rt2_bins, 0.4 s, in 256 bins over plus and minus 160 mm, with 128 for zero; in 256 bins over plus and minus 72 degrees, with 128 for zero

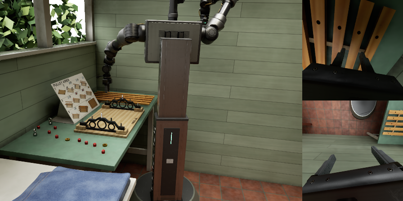R 429 -317 563, 0 0 -100, 0 100 0, 110. L 583 487 41, 0 0 -100, 97 -26 0, 45. Base. Camera -1631 262 642, 95 -8 -30, -7 -100 3

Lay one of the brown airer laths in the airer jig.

0 128 128 128 128 128 128 0 129 127 112 128 128 128 151 128 128 128
